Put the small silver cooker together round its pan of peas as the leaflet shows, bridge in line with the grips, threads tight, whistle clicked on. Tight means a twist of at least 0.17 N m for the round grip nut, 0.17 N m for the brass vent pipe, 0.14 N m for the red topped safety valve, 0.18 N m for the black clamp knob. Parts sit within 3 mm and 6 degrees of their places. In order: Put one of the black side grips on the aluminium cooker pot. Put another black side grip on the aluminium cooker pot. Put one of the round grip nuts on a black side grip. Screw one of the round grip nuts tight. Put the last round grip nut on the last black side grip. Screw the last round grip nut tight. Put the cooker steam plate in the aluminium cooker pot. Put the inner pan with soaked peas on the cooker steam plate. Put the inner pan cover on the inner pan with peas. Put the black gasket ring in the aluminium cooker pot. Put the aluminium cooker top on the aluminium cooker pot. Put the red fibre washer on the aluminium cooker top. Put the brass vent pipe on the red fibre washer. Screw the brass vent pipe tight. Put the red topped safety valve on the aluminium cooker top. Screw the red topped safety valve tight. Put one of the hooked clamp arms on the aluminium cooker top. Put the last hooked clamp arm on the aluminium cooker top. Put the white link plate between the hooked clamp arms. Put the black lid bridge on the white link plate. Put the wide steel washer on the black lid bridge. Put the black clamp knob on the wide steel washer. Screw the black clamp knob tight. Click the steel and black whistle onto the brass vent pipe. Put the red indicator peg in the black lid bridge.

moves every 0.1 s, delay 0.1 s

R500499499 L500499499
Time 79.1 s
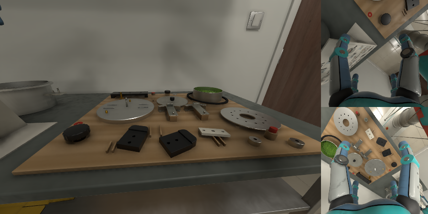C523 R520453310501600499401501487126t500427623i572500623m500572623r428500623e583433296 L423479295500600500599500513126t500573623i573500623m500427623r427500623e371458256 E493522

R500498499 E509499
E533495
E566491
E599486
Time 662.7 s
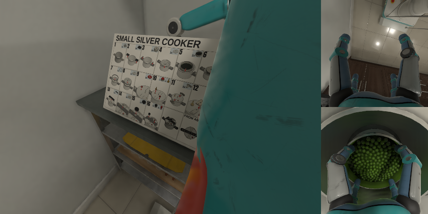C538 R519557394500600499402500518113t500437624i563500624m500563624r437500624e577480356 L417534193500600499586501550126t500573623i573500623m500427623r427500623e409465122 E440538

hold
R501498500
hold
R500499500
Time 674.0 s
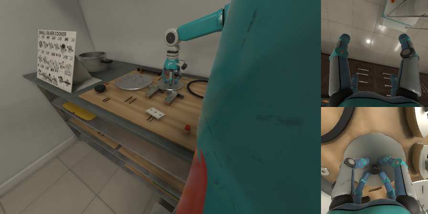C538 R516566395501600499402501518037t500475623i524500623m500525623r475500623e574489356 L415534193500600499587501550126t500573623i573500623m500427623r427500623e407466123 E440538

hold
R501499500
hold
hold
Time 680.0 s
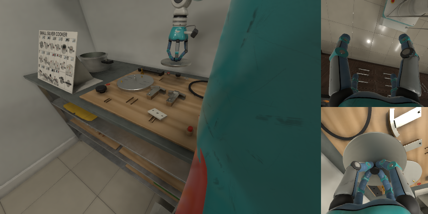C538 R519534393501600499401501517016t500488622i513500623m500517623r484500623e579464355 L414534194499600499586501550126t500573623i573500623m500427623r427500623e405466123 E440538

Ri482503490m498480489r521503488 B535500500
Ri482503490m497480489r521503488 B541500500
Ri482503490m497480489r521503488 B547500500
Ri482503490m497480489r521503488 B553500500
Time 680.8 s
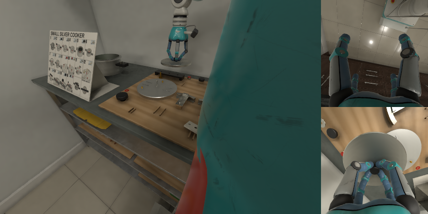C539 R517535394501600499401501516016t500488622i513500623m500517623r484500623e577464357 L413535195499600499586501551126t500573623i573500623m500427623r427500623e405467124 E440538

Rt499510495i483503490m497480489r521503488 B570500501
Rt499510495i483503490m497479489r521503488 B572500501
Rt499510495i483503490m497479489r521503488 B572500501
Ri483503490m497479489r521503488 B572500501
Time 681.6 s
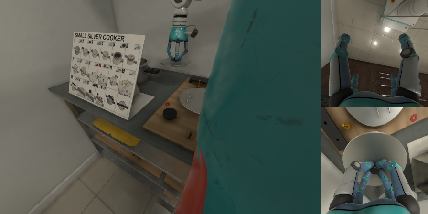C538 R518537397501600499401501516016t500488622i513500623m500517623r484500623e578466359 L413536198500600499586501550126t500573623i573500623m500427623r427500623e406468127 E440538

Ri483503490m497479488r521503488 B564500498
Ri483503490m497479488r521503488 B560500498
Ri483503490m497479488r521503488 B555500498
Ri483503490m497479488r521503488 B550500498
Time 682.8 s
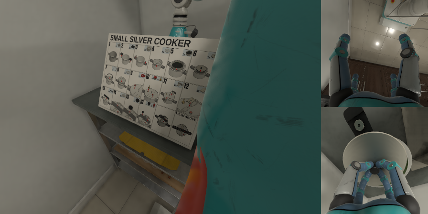C538 R519533392501600499401501516016t500488622i513500623m500517623r484500623e579462354 L414533193500600499586501550126t500573623i573500623m500427623r427500623e407464122 E440538

Rt499510495i483503490m497479488r521503488
Rt499510495i483503490m497479488r521503488
Rt499510495i483503490m497479488r521503488
Ri483503490m497479488r521503488
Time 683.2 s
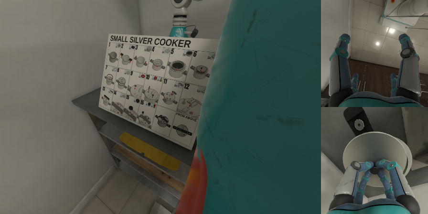C538 R519533392501600499401501516016t500488622i513500623m500517623r484500623e579462354 L415533193499600499586501551126t500573623i573500623m500427623r427500623e407464122 E440538

Ri483503490m497479488r521503488
Ri483503490m497479488r521503488
Ri483503490m497479488r521503488
Ri483503490m497479488r521503488
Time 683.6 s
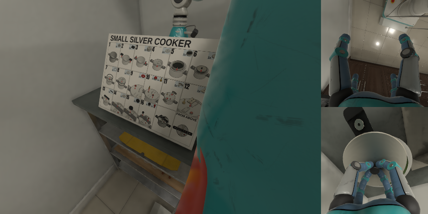C538 R520533392501600499401501516016t500488622i513500623m500517623r484500623e579462354 L415533192499600499586501551126t500573623i573500623m500427623r427500623e407464122 E440538

Rt499510495i483503490m497479488r521503488
R499499500t499510495i483503490m497479488r521503488
R497501501i483503490m497479488r521503488
R495502502i483503490m497479488r521503488
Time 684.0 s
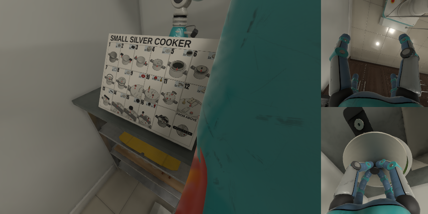C538 R519533392501600499401501516016t500488623i513500623m500517623r484500623e579462354 L415533192500600499586501550126t500573623i573500623m500427623r427500623e407464122 E440538

R495501503i484503490m496479488r521503488
R496500502i484503490m496479488r521503488
R496500502501500500500i484503490m496479488r521503488
R496500502t499510495i484503491m496479489r521503488
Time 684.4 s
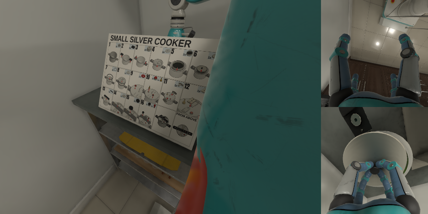C538 R517534393501600499401501516016t500488623i513500622m500517623r484500623e578466355 L415533192500600499586501550126t500573623i573500623m500427623r427500623e407464122 E440538

R495500502t499510495i484504491m496479489r521503488
R495501502t499510495i484504491m496479489r521503488
R496500502t499510495i484504491m496479488r521503488
R496501502t499510495i484504491m496479488r521503488
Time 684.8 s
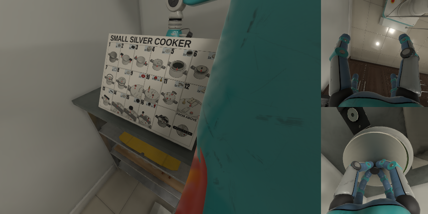C538 R515535394501600499401501517016t500488623i513500622m500517623r484500623e576469356 L415533192500600499586501550126t500573623i573500623m500427623r427500623e407464122 E440538

R496501502t499510495i484504491m496479488r521504488
R496501501t499510495i484504491m496479488r521504488
R496500501501500501500t499510494i484504491m496479488r521504488
R496500501t499510494i484504491m496479488r521504488
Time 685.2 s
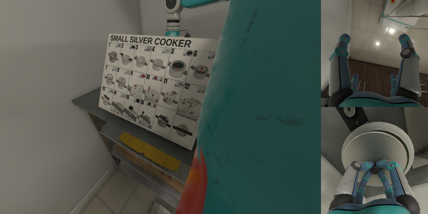C538 R513537395501600499401501516016t500488623i513500622m500517623r484500623e574472357 L415533192500600499586501551126t500573623i573500623m500427623r427500623e407464122 E440538

R497501501t499510495i484504491m496479488r521504488
R497502501t499510495i484504491m496479488r521504488
R497502501t499510495i484504491m496479488r521504488
R498502501t499510495i484504491m496479488r521504488
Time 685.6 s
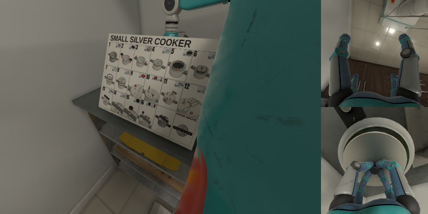C538 R511538395501600500401500516016t500488622i513500622m500517623r484500623e573474357 L415533192500600499586501551126t500573623i573500623m500427623r427500623e407464122 E440538

R499502500t499510495i484504491m496479488r521504488
R500503500t499510495i484504491m496479488r521504488
R500504500t499510495i484504492m496479488r521504488
R500504499t499510495i484504492m496479488r521504488
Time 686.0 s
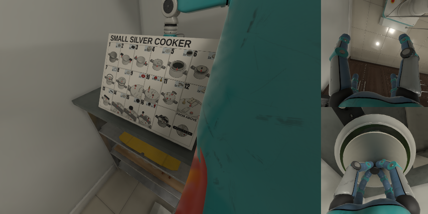C538 R510540396500600500401500516016t500488623i513500622m500517623r484500623e572476358 L415533192500600499586501551126t500573623i573500623m500427623r427500623e407464122 E440538

R500504499t499510495i484504491m496479488r521504488
R500504499t499510495i484504491m496479488r521504488
R500504500t499510495i484504491m496479488r521504488
R500503500t499510495i484504491m496479488r521504488
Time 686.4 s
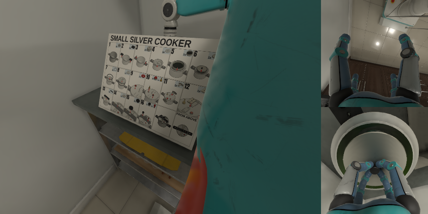C538 R510542396500600500401500516016t500487623i513500623m500517623r484500623e572477358 L415533192500600499586501551126t500573623i573500623m500427623r427500623e407464122 E440538

R501503500t499510495i484504491m496479488r521504488
R501503500t499510495i484504491m496479488r521504488
R501504499t499510495i484504491m496479488r521504488
R500504499t499510495i484504491m496479488r521504488
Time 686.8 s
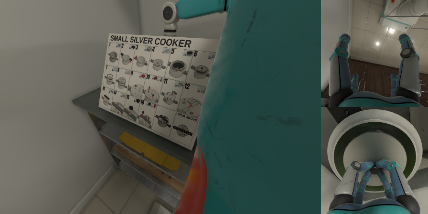C538 R510545396500600500401500516016t500487623i513500623m500517623r484500623e572479358 L415533192500600499586501550126t500573623i573500623m500427623r427500623e407464122 E440538

R500504500t499510495i484504491m496479488r521504488
R500503501t499510495i484504491m496479488r521504488
R501503500t499510495i484504491m496479488r521504488
R501503500t499510495i485504491m496479488r521504488
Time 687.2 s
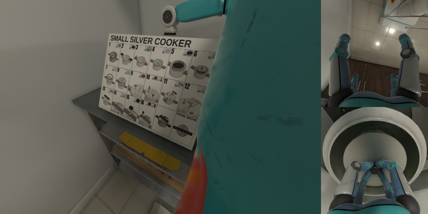C538 R510547396500600500401500516016t500487623i513500623m500517623r484500623e571480358 L415533192500600499586501550126t500573623i573500623m500427623r427500623e407464122 E440538

R501502500t499510495i485504491m496479488r521504488
Rt499510494i485504491m496479488r521504488
Rt499510494i485504491m496479488r521504488
Rt499510495i485504492m496479488r521504488
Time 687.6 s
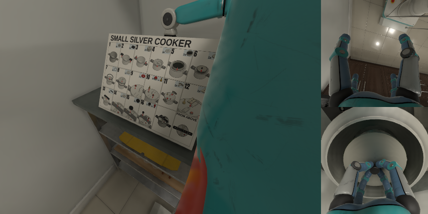C538 R510549396500600500401500516016t500488623i513500623m500517623r484500623e571481358 L415533192500600499586501550126t500573623i573500623m500427623r427500623e407464122 E440538

Rt499509495i485504492m496479488r521504488
R500499499t499509495i485504492m496479488r521504488
Rt499509495i485504492m496479488r521504488
R500500499t499509495i485504492m496479488r521504488
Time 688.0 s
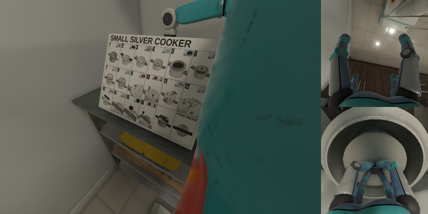C538 R510549396500600500401500516016t500487622i513500623m500517623r484500623e571481358 L415533192500600499586501551126t500573623i573500623m500427623r427500623e407464122 E440538

R500500499t499509495i485504492m496479488r521504488
R500500499t499509495i485504492m496479488r521504488
R501500500t499509495i485504492m496479488r521504488
R500500500t499509495i485504492m496479488r521504488
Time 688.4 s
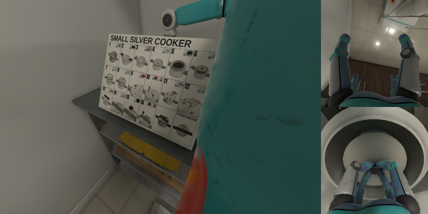C538 R510550396500600500401500516016t500487622i513500623m500517623r484500623e571482357 L415533192500600499586501550126t500573623i573500623m500427623r427500623e407464122 E440538

R500500499t499509495i485504492m496479488r521504488
Rt499509495i485504492m496479488r521504488
R501499499t499509495i485504492m496479488r521504488
R501499499t499509495i485504492m496479488r521504488
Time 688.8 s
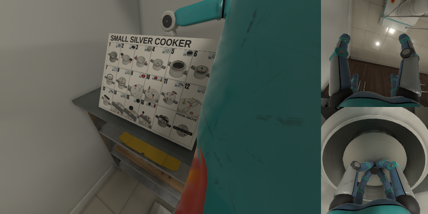C538 R510551396500600500401500516016t500487622i513500623m500517623r484500623e571482357 L415533192500600499586501550126t500573623i573500623m500427623r427500623e407464122 E440538

R501500499t499509495i485504492m496479488r521504488 L500499500
Rt499509495i485504492m496479488r521504488
R500500500t499509495i485504492m496479488r521504488
Rt499509495i485504492m496479488r521504488
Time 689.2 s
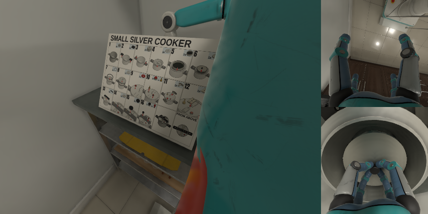C538 R510551395500600500401500516016t500487622i513500623m500517623r484500623e571482357 L415533193500600499586501551126t500573623i573500623m500427623r427500623e407464122 E440538

R500499500t499509495i485504492m495479488r521504488
R501499500t499509495i485504492m495479488r521504488
R501500500t499509495i485505492m495479488r521504488
R501500500t499509495i485505492m495479488r521504488
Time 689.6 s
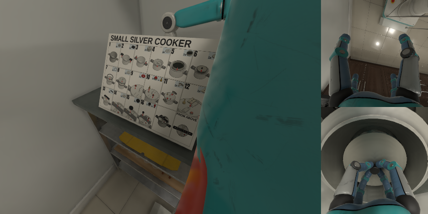C538 R510552395500600500401500516016t500487622i513500623m500517623r484500623e571483357 L415533193500600499586501551126t500573623i573500623m500427623r427500623e407464122 E440538

R500500500t499509495i485505492m495479488r521504488
R501501500t499509495i485505492m495479488r521504488
R501499500t499509495i485505492m495479488r521504488
Rt499509495i485505492m495479488r521504488
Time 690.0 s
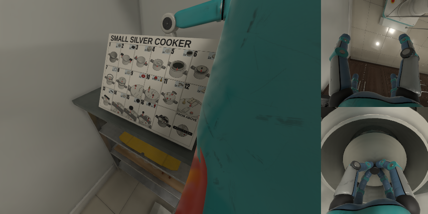C538 R510552396500600500401500516016t500487622i513500623m500517623r484500623e571483357 L415533193500600499586501550126t500573623i573500623m500427623r427500623e407464122 E440538

Rt499509495i485505492m495479488r521504488
Rt499509495i485505492m495479488r521504488
Rt499509495i485505492m495479488r521504488
Rt499509495i485505492m495479488r521504488
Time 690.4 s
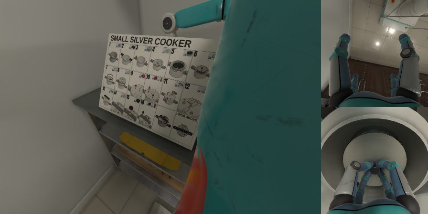C538 R510552396500600500401500516016t500487622i513500623m500517623r484500623e571483357 L415533193500600499586501550126t500573623i573500623m500427623r427500623e407464122 E440538

Rt499509495i485505492m495479488r521504488
Rt499509496i485505492m495479488r521504488
Rt499509496i485505492m495479488r521504488
Rt499509496i485505492m495479488r521504488
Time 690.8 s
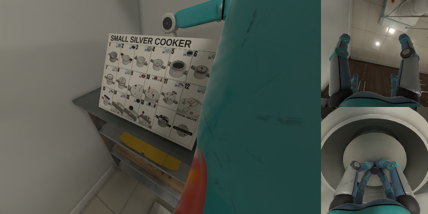C538 R510552396500600500401500516016t500487622i513500623m500517623r484500623e571483357 L415533193500600499586501550126t500573623i573500623m500427623r427500623e407464122 E440538

Rt499509495i485505492m495479488r521504488
R500499500t499507497i489503495m498484492r516502492
Rt500502499i496501499m499494498r506501498
Rt500499500i501500500m500501500r499500500
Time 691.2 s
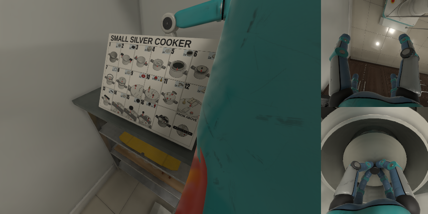C538 R510552396500600500401500516016t500487623i513500623m500517623r484500623e571483357 L415533193500600499586501550126t500573623i573500623m500427623r427500623e407464122 E440538

Rt500498500i502500500m500502500r498500500
Rt500497500i503500500m500503500r497500500
Rt500496500i504500500m500504500r496500500
Rt500487500i514500500m500512500r487500500
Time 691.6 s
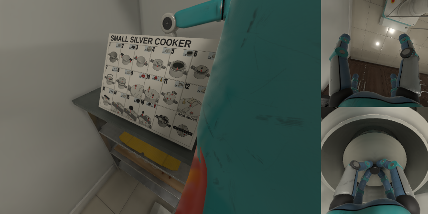C538 R510552396500600500401500516021t500485623i516500623m500519623r482500623e571483357 L415533193500600499586501551126t500573623i573500623m500427623r427500623e407464122 E440538

Ri516500499r486500499
Ri516500499m500510500r486500499
Rt500496500i510500500m500507500r494500500
Ri501500501m500505500r501500501
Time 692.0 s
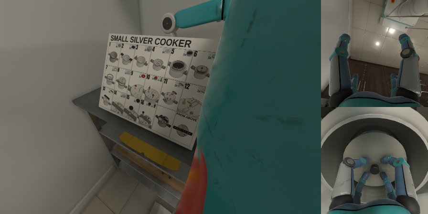C538 R510552396500600500401500516043t500473623i529500622m500529623r470500623e571483357 L415533193500600499586501551126t500573623i573500623m500427623r427500623e407464122 E440538

Rm500500501r502500501
Rm500497500r504500500
Rt500503499i496500499m500495499r504500499
Rt500508497i489500496m500488496r511500496
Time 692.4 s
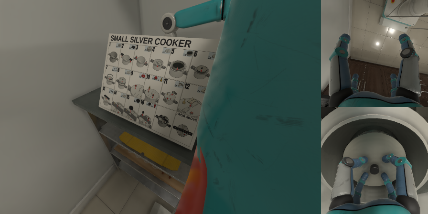C538 R510552396500600500401500516047t500471623i531500623m500532623r470500623e571483357 L415533193500600499586501551126t500573623i573500623m500427623r427500623e407464122 E440538

Rt500499500i498500500m500499500r501500500
Rt500497501r498500501
R500497500
R500492500
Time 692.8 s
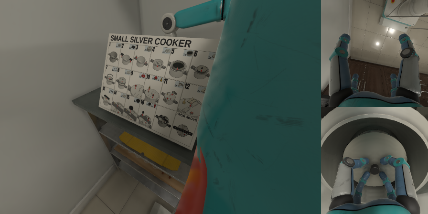C538 R510552396500600500401500516040t500473622i527500622m500527622r474500622e571483357 L415533193500600499586501551126t500573623i573500623m500427623r427500623e407464122 E440538

R500484499
R502475499
R506469500
R512469501
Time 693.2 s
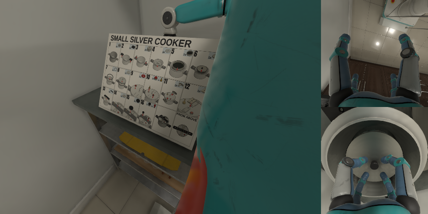C538 R510546396500600500401500516044t500471623i528500623m500529623r472500623e572480358 L415533193500600499586501551126t500573623i573500623m500427623r427500623e407464122 E440538

R517472501
R522476501499501500500
R524480501
R520484501
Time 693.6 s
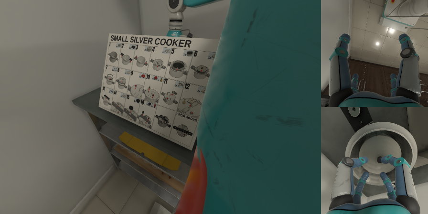C538 R517535396500600500401500517044t500471623i528500623m500529623r471500623e577469356 L415533193500600499586501551126t500573623i573500623m500427623r427500623e407464122 E440538

R515488501500500499500
R508493500
hold
R501498500
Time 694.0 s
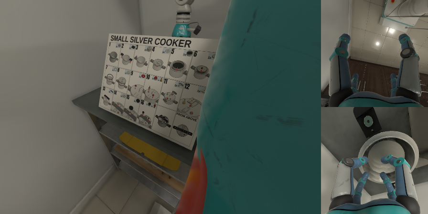C538 R523530397501600500402501517044t500471623i528500623m500529623r471500623e580460354 L415533193500600499586501551126t500573623i573500623m500427623r427500623e407464122 E440538

hold
hold
B497500500
B492500500
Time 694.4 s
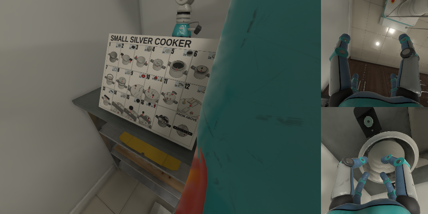C538 R524530397501600500402501517044t500471623i528500623m500529623r471500623e580460354 L415533193500600499586501550126t500573623i573500623m500427623r427500623e407464122 E440538

B486500500
B481500500
B475500499
B470500499
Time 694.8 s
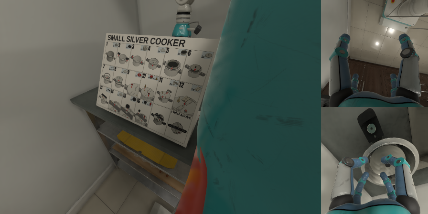C538 R523530394501600500401501517044t500471623i528500623m500529623r471500623e579460352 L415533189500600499586501551126t500573623i573500623m500427623r427500623e408464119 E440538

B465500499
B459500498
B454500498
B450500498
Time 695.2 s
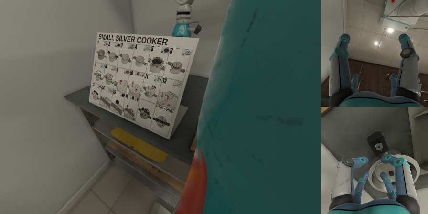C538 R528531392501600500402501517044t500471623i528500623m500529623r471500623e585461349 L419534188500600499586501551126t500573623i573500623m500427623r427500623e412465118 E440538

B445500497
B442501497
B438501497
B435500498
